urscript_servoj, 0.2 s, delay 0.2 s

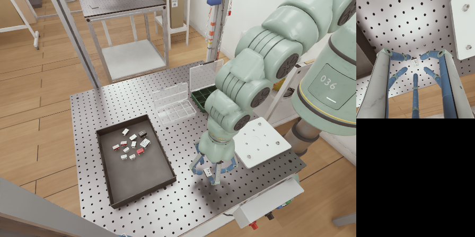R joints 11 29 -10 9 1 19 -97, 613 28 940, 0 0 -100, -25 97 0, 50, tips 0 -32 191, 29 -10 191, 18 25 191, -18 25 191, -29 -10 191. Torso joints 380. Camera 808 208 1494, -27 -58 -77, -91 42 0
servoj([0.1874, 0.5078, -0.1686, 0.1567, 0.0180, 0.3309, -1.6884])
rq_move(185)
set_thumb([0.000, -0.032, 0.191])
set_index([0.029, -0.010, 0.191])
set_middle([0.018, 0.025, 0.191])
set_ring([-0.018, 0.025, 0.191])
set_little([-0.029, -0.010, 0.191])
set_torso([0.380])

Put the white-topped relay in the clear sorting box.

servoj([0.1846, 0.5335, -0.1629, 0.1395, -0.0128, 0.3287, -1.6802])
set_thumb([0.000, -0.031, 0.191])
set_index([0.030, -0.010, 0.191])
set_middle([0.019, 0.026, 0.191])
set_ring([-0.019, 0.026, 0.191])
set_little([-0.030, -0.010, 0.191])
